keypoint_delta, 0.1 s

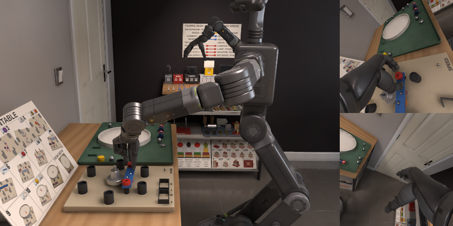R 150 170 1711, 0 100 0, -97 0 24, 96, tips 15 -12 123, 21 106 124, 4 106 125, -13 107 122, -28 104 102. L -132 452 922, 1 100 0, 42 0 -91, 41, tips 15 -19 124, 23 -75 125, 7 -75 125, -10 -41 66, -22 -39 59. Base. Camera 524, 0 28 96, 100 -1 0

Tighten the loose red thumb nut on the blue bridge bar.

R500500500500500500500500500 L501500499516500506481499495t500500500i500500500m500500499r500500500l500500500
